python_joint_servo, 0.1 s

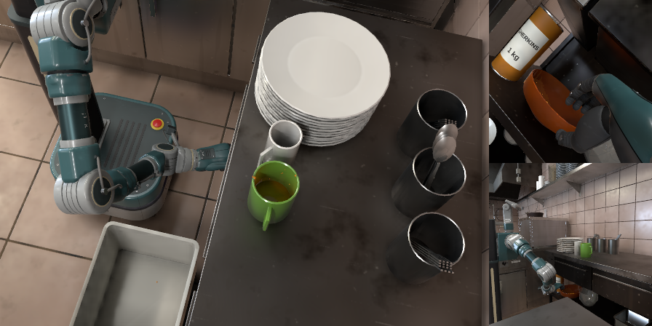R joints 30 55 -94 101 110 47 -58, 447 -137 116, 59 14 -80, 71 38 59, 41, tips 15 19 124, 21 75 126, 4 75 125, -12 75 121, -27 77 109. Torso joints 556. Camera 505 -822 1485, -2 45 -89, 98 20 8
arm.servo_j([0.521, 0.961, -1.635, 1.764, 1.920, 0.816, -1.021])
arm.gripper.move(0.041)
arm.move_thumb(0.015, 0.019, 0.124)
arm.move_index(0.021, 0.075, 0.126)
arm.move_middle(0.004, 0.075, 0.125)
arm.move_ring(-0.012, 0.075, 0.121)
arm.move_little(-0.027, 0.077, 0.109)
torso.move(0.556)

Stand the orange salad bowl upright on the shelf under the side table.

arm.servo_j([0.511, 0.973, -1.637, 1.780, 1.913, 0.826, -1.022])
arm.gripper.move(0.048)
arm.move_thumb(0.015, 0.013, 0.124)
arm.move_index(0.021, 0.080, 0.125)
arm.move_middle(0.004, 0.080, 0.125)
arm.move_ring(-0.012, 0.081, 0.121)
arm.move_little(-0.027, 0.082, 0.109)
